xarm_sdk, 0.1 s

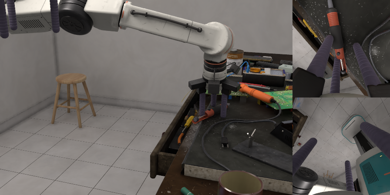R 434 -20 1242, 0 0 -100, 0 -100 0, 116. L 816 347 957, -1 28 -96, 91 -39 -12, 57. Camera 928 -655 1347, -30 90 -33, 95 32 0
right.set_servo_cartesian([434.0, -20.3, 1242.1, 180.0, 0.1, -0.1])
right.set_gripper_position(850)
left.set_servo_cartesian([816.3, 346.6, 957.2, -172.6, -14.4, 65.1])
left.set_gripper_position(421)

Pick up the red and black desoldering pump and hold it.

right.set_servo_cartesian([434.4, -20.7, 1241.9, 180.0, 0.1, 0.0])
left.set_servo_cartesian([820.8, 353.1, 957.2, -175.4, -12.2, 65.7])
left.set_gripper_position(425)
